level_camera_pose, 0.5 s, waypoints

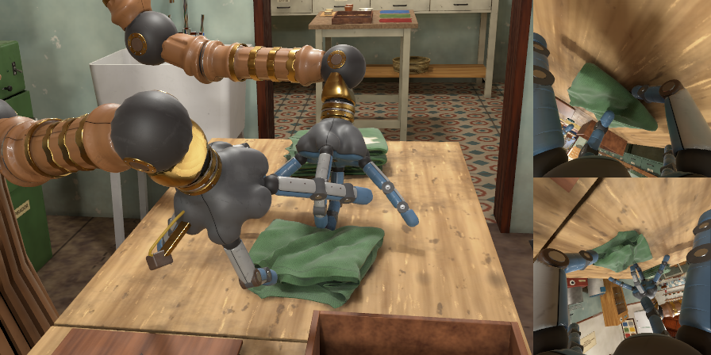R -17 370 834, 37 67 64, -6 -67 74, 119, tips 0 -69 179, 145 0 159, 0 69 179, -146 0 157. L 86 465 1062, -16 85 -51, 25 53 81, 53, tips 0 37 178, 144 0 159, 0 -35 177, -145 0 158. Camera 500, -1 34 94, 100 3 0
R496593459537567564494433574119t500500500i500500500m500500500r500500500 L522616516484585449525553581053t500500500i500500500m500500500r500500500

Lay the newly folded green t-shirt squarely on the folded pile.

R496593458537567564494433574120i501500499r500500501 L521618513484585449525553581007t500477493i495500504m500530488r505500505
